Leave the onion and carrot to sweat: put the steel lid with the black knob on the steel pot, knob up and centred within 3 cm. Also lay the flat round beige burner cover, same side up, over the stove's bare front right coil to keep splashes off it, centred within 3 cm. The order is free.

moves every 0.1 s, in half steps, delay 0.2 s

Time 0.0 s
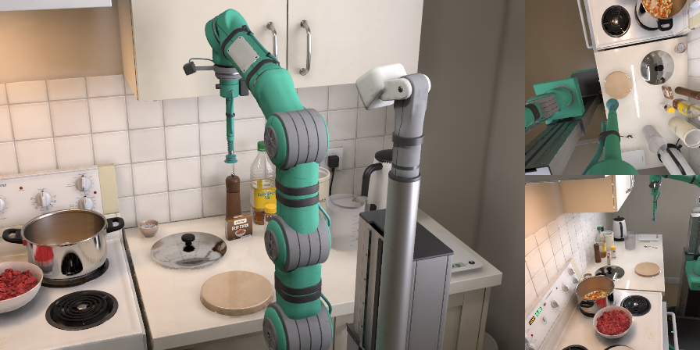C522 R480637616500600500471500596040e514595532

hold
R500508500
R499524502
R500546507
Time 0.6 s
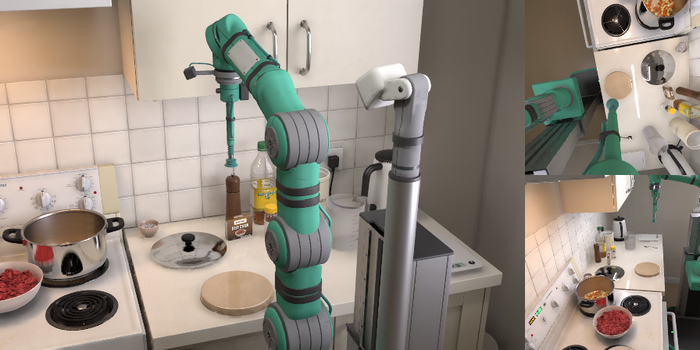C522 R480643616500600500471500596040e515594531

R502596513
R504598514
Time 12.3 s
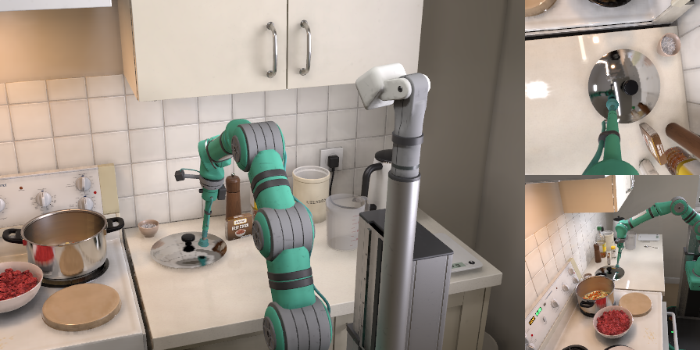C522 R455729677485598512472484595000e496617584

hold
R500500500
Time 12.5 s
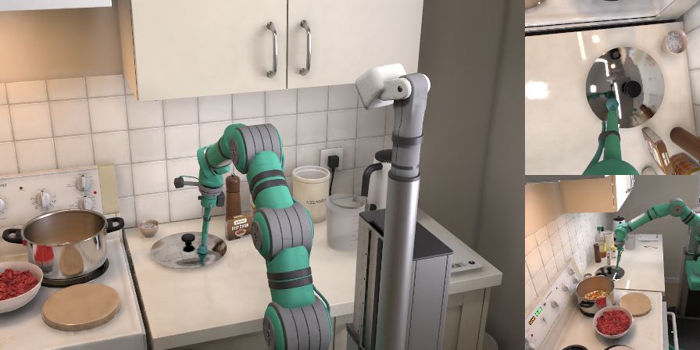C522 R454732678485598512472484595000e496618585

hold
hold
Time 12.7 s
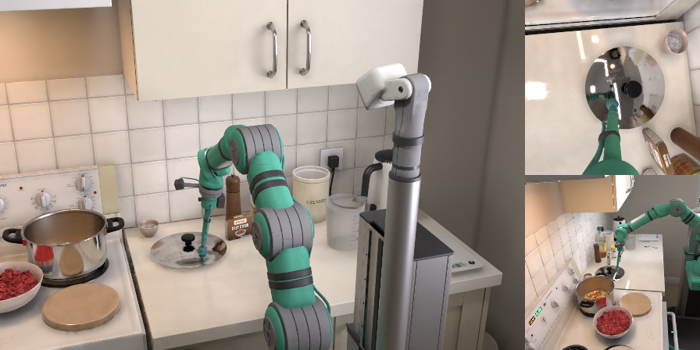C522 R454733678485598513472483594000e495618585

hold
hold
R499500502
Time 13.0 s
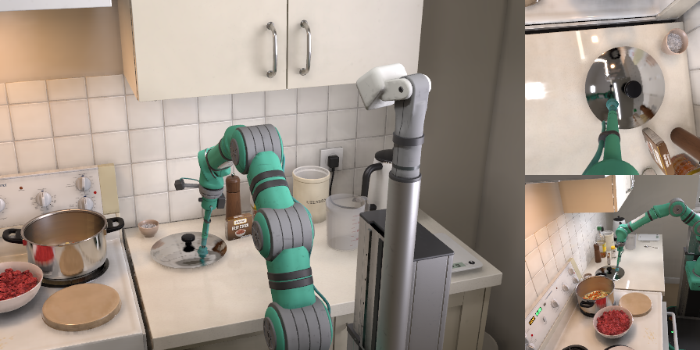C522 R454733678485598514472482594000e496618585

hold
R499502502
hold
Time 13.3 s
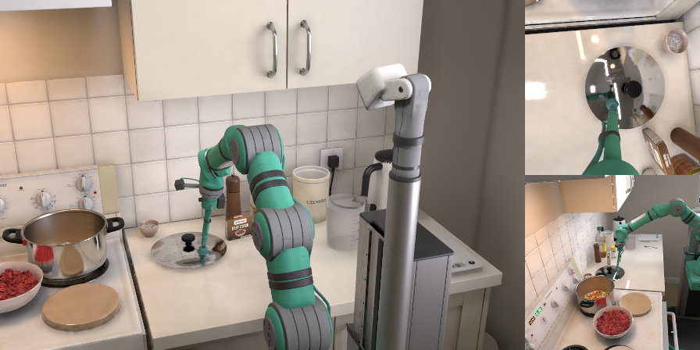C522 R454733678485598514472482594000e496618585

hold
R500486496
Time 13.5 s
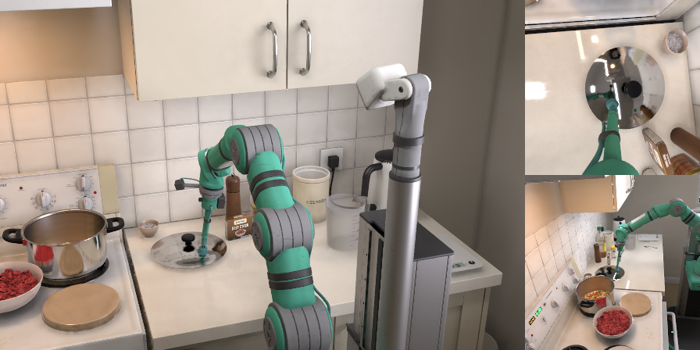C522 R454733678485598514472482594000e496618585

R503468488
R503444472
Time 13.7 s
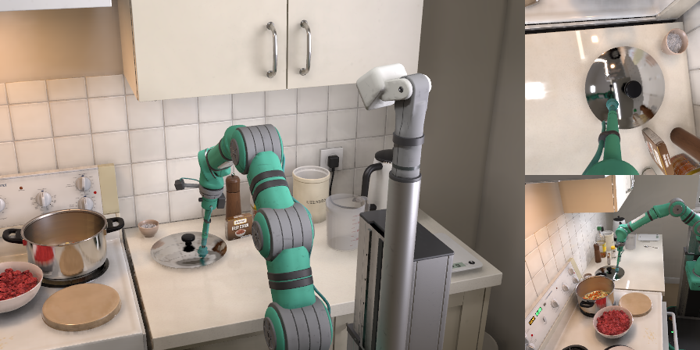C522 R455732677485598513472483594000e496618584

R504426454503500502500
R503420439
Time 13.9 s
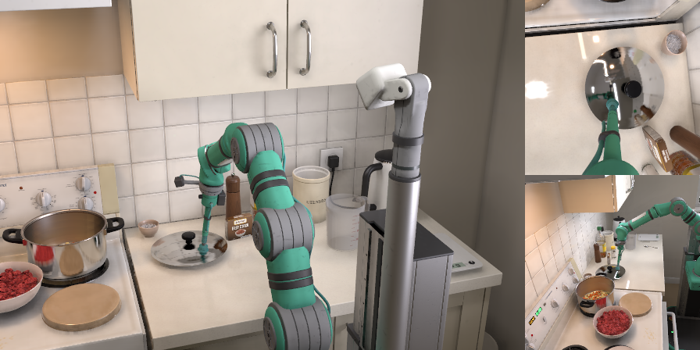C522 R455729676485598513472484594000e496617583

R498422429
R490426427499500502500
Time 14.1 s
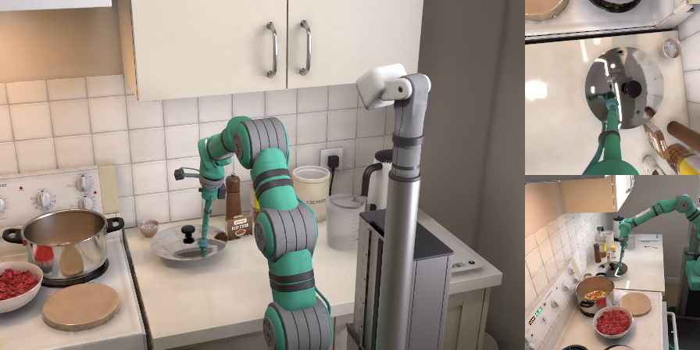C522 R456720670484598515472481594000e498612577

R481426426
R471430427
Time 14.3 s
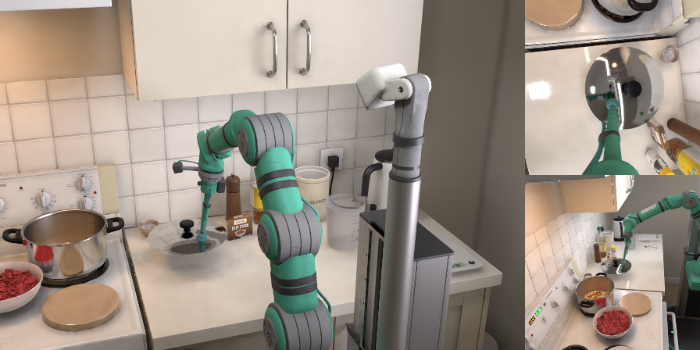C522 R455712661484598515472481594000e500607568

R458434429
R448438435
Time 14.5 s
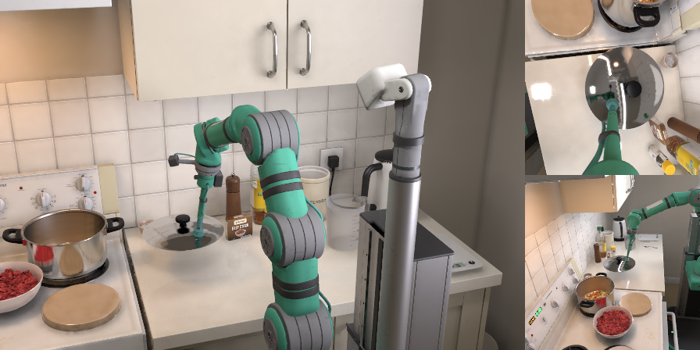C522 R453704653483597515472481594000e503603559

R437442442
R426450452
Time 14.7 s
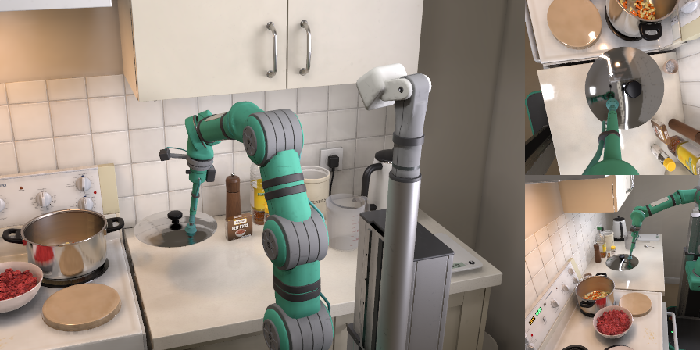C522 R449697645484598515472481594000e504600552

R418456461
R410464472
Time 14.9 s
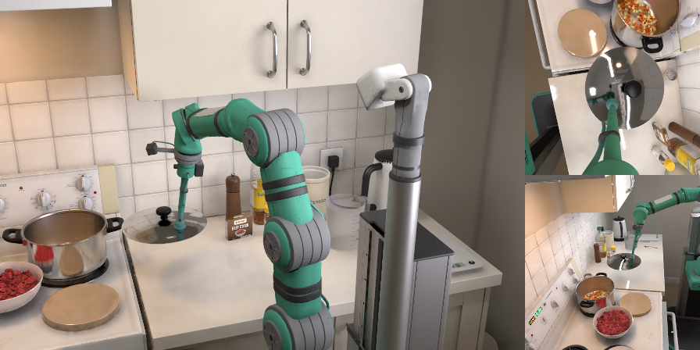C522 R441691639484598515472481594000e504599548

R402470482
R397478493
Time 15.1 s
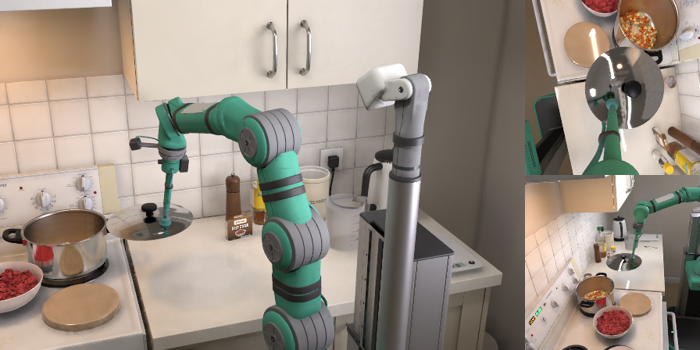C522 R429686634484598515472481594000e500599548

R396482504
R396488515
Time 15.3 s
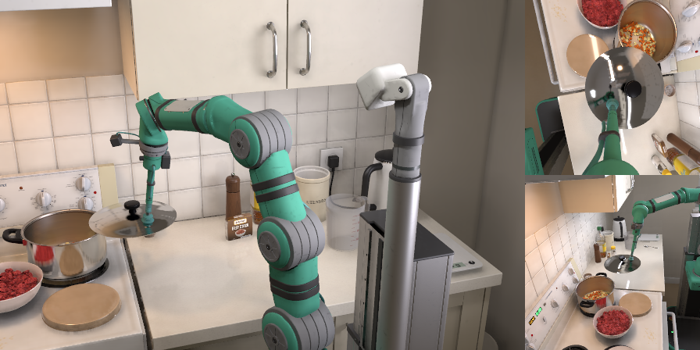C522 R418683633485598514472482594000e494601551

R398492524
R404498529
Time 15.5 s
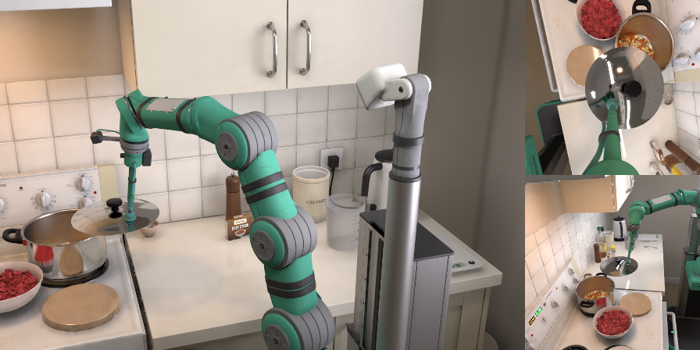C522 R409682633485598514471482594000e491603553

R410502535
R419506536
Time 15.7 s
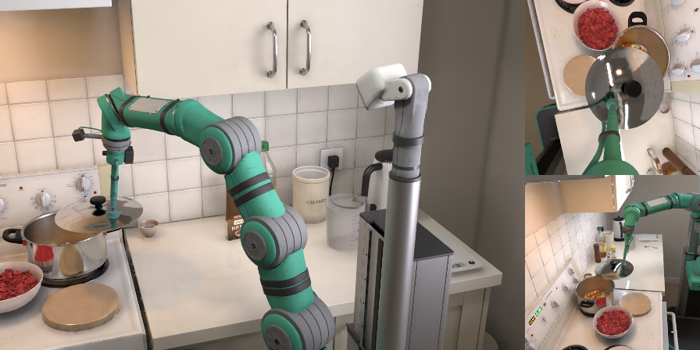C522 R398682636485598514471482594000e482607559

R430510536
R439510536
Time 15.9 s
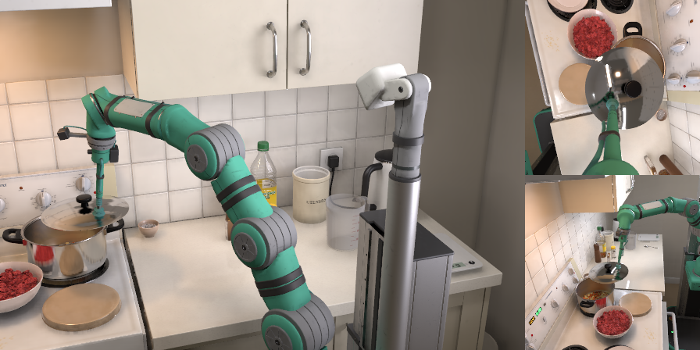C522 R389682640485598514471482594000e474613565

R445516538
R450524538
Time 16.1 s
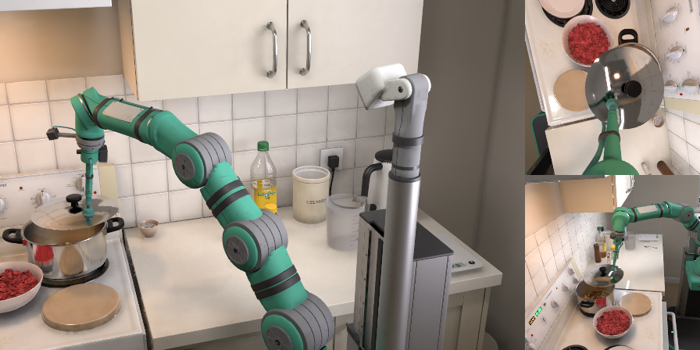C522 R381684644484598514471482594000e467619570

R460530532
R474530520
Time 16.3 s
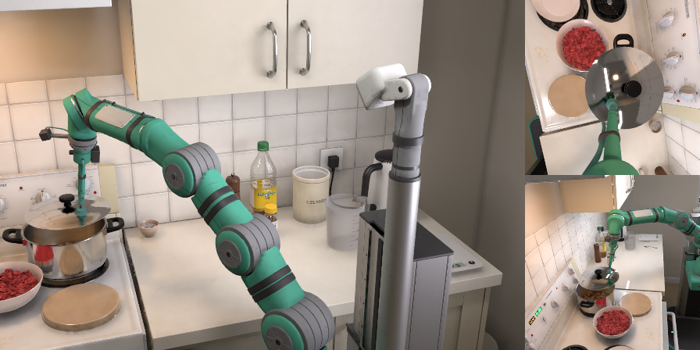C522 R375686648484598514471482594000e461626575

R487522511
R495508504
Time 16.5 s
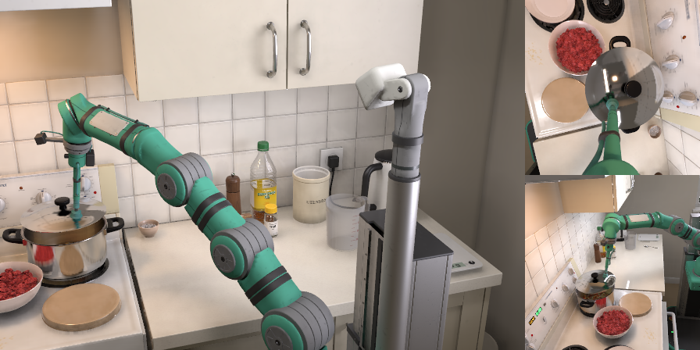C522 R372690651484598514471482594000e456634579

hold
hold
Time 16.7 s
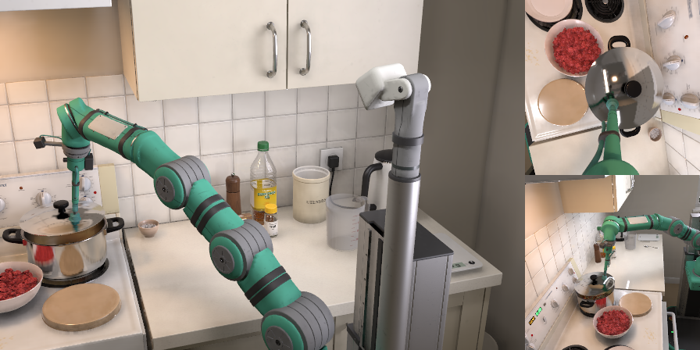C522 R371692652484598514471482594000e455635580

hold
R500508500
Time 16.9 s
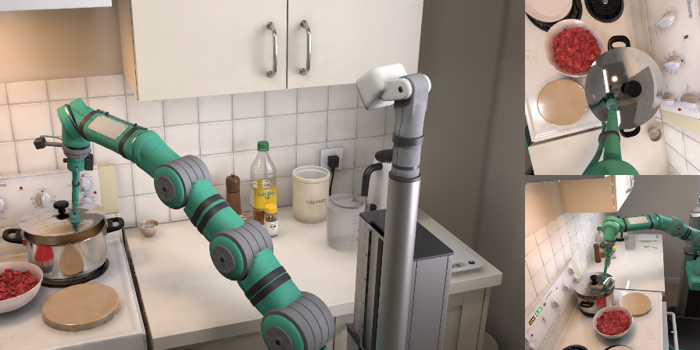C522 R371692652484598514472481594000e455635579

R500516500
R499520502
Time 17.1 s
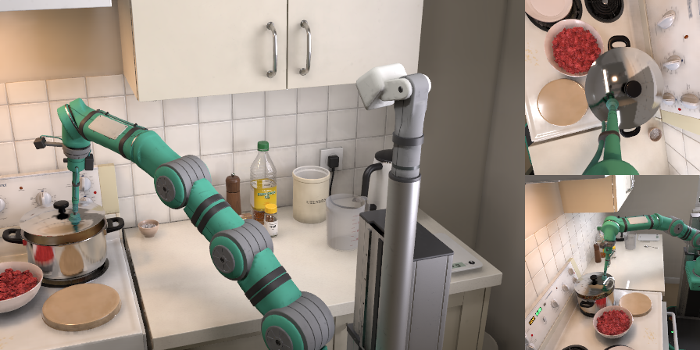C522 R371693651484598514472482594000e455635579

R499518502501502503500
R499514502
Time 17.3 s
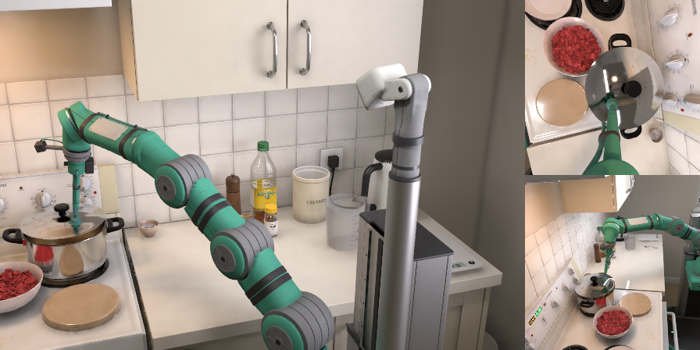C522 R371696652484598514471482594000e455635579

R500512500500500500530
hold
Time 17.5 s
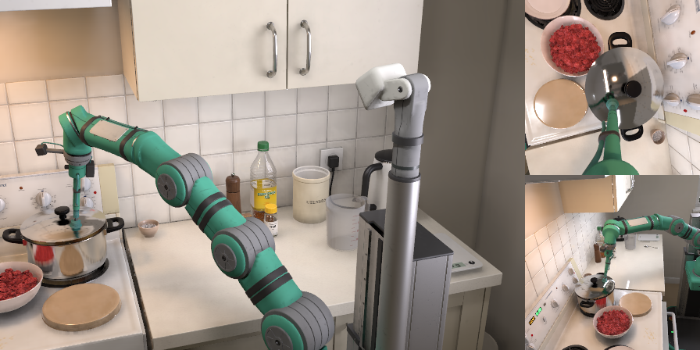C522 R371697652483597514472481594000e456634579

R497502501
hold
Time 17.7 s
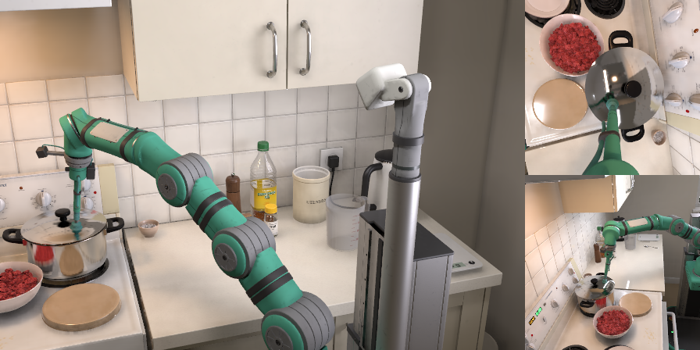C522 R371699652483598514472482594000e456634579

hold
hold
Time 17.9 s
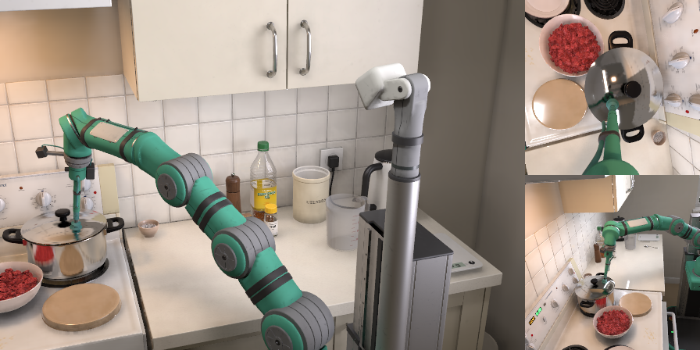C522 R370699652483598514472482594040e456634579

hold
hold
hold
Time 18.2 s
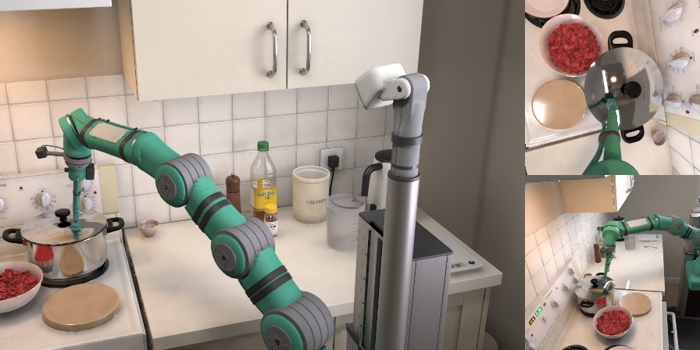C522 R370699652483598514472482594040e456634579

hold
R505496496
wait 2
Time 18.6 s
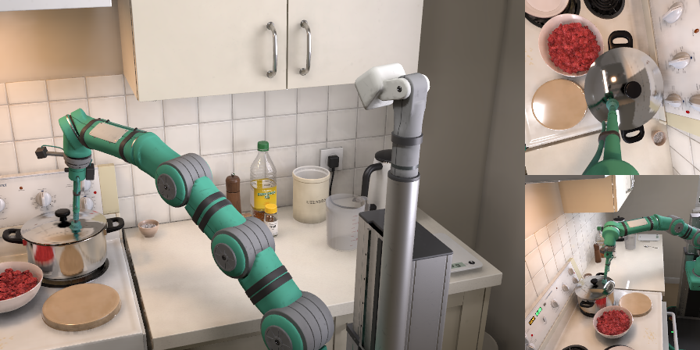C522 R370699652483598514472482594040e456634579

hold
R504484493
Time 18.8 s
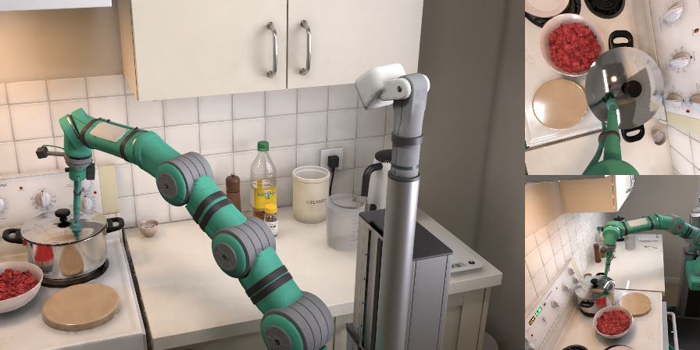C522 R371699652483598514472482594040e457633578

R510470487
R516458477
R523454465
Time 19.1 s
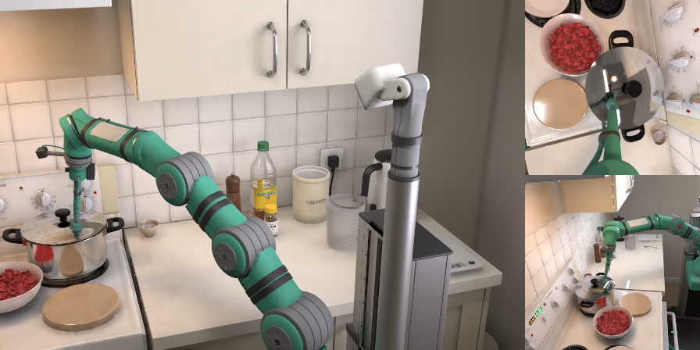C522 R371697651483598514472482594040e458631577

R533448452
R540446440
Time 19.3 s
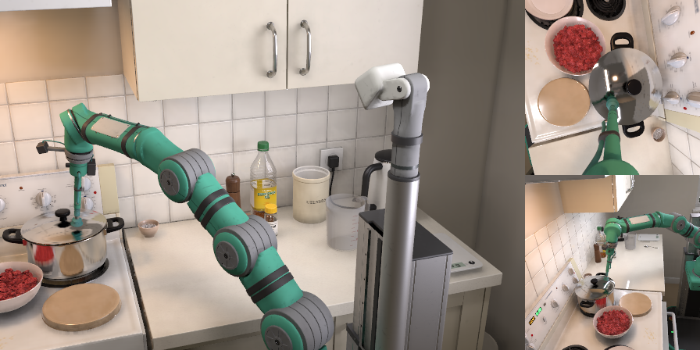C522 R373694649483598514472481594040e459629576

R542448432
R541452434
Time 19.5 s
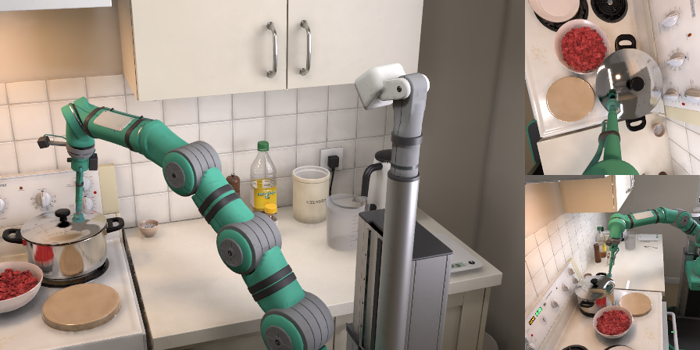C522 R376688644483597515472481594040e463623571

R533466448
R523480465
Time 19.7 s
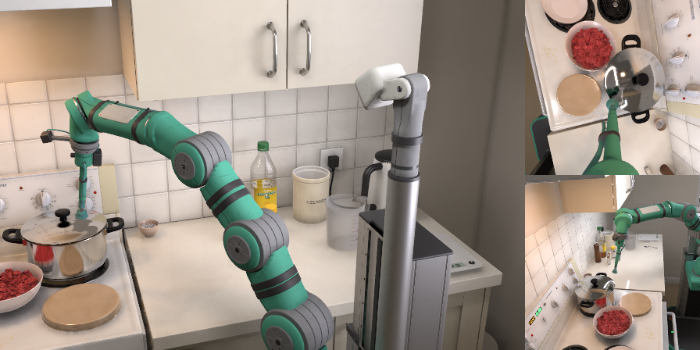C522 R381682637483597515472481594040e469616565

R510492483
R503496495
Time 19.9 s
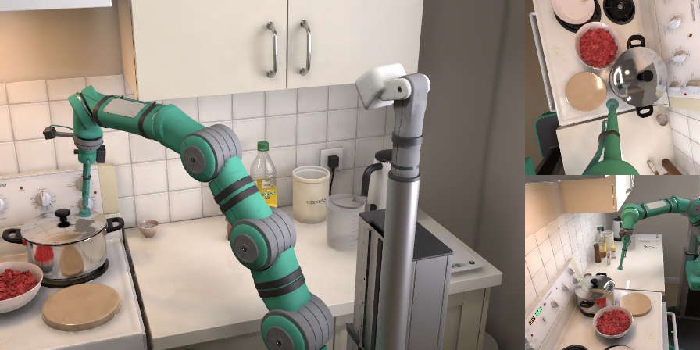C522 R384678630482597515472481594040e474611560

hold
hold
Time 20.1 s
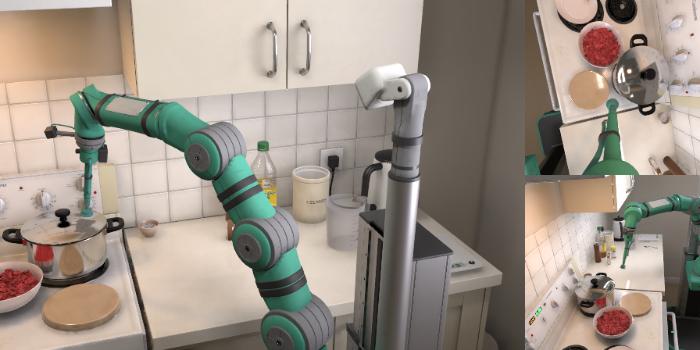C522 R386678628483597515472481594040e475610559

hold
R501498498
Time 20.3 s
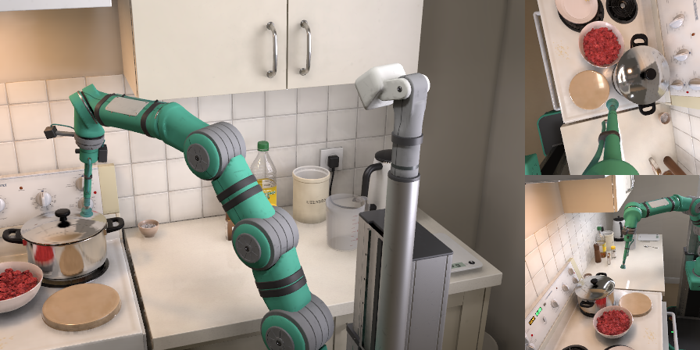C522 R386678628483598514472481594040e475610559

hold
hold
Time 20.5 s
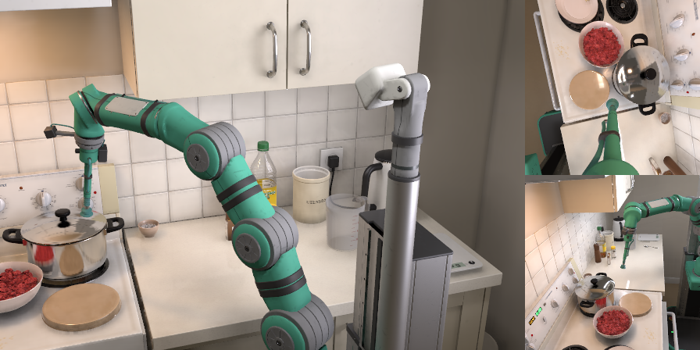C522 R386678628483598514472482594040e475610559

hold
hold
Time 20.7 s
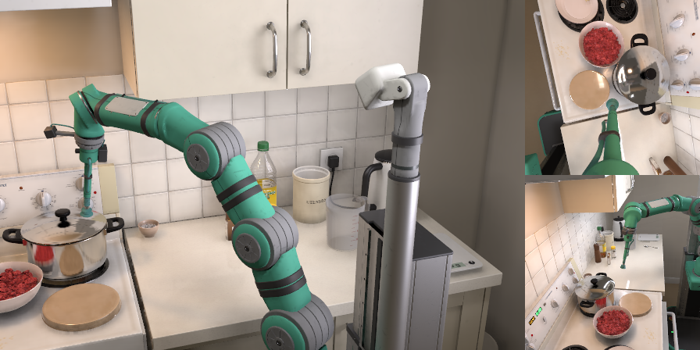C522 R386678628483598514472482594040e475610559

hold
hold
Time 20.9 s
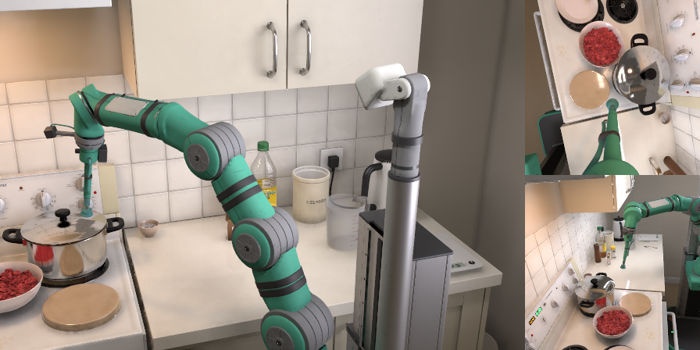C522 R386678628483598514472482594040e475610559

hold
hold
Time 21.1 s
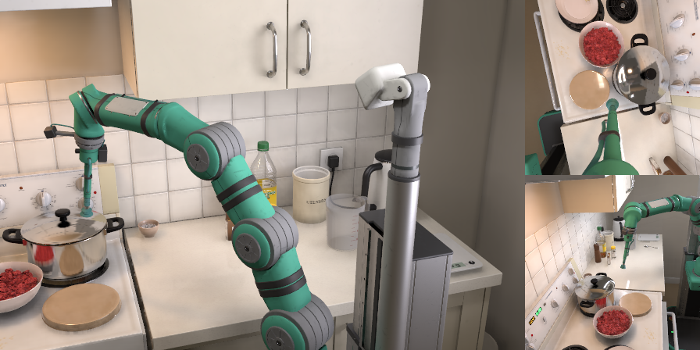C522 R386678628483598514472482594040e475610559

done
